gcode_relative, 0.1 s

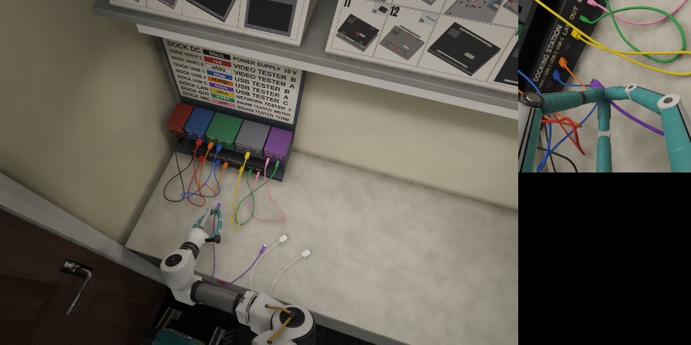R 604 -45 74, 84 2 -54, -54 -2 -84, 0, tips 0 -6 199, 5 2 201, -5 2 201. Base. Camera 300 -313 1097, 44 15 -88, 34 -94 1

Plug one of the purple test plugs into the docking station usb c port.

G91 G1 X23.7 Y1.3 Z-0.2
